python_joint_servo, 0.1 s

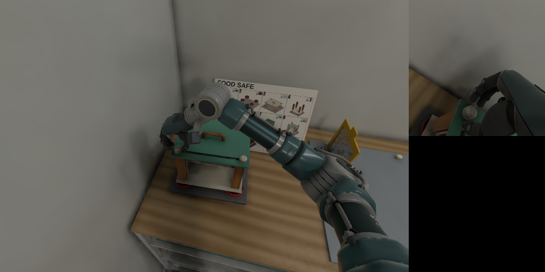R joints 57 25 -56 99 68 -73 -14, 525 66 242, 5 1 -100, 29 96 2, 28, tips 15 25 124, 24 68 125, 6 68 126, -10 40 64, -22 39 58. Torso joints 847. Base. Head -2 48. Camera 134 -6 717, 67 -2 -74, -4 -100 0
arm.servo_j([0.989, 0.428, -0.977, 1.727, 1.184, -1.272, -0.246])
arm.gripper.move(0.028)
arm.move_thumb(0.015, 0.025, 0.124)
arm.move_index(0.024, 0.068, 0.125)
arm.move_middle(0.006, 0.068, 0.126)
arm.move_ring(-0.010, 0.040, 0.064)
arm.move_little(-0.022, 0.039, 0.058)
torso.move(0.847)
base.move(0.000, 0.000, 0.000)
head.move(-0.038, 0.829)

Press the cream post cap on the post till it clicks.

arm.servo_j([1.014, 0.418, -0.970, 1.714, 1.215, -1.308, -0.234])
arm.move_index(0.024, 0.069, 0.125)
arm.move_ring(-0.010, 0.040, 0.065)
arm.move_little(-0.021, 0.040, 0.060)
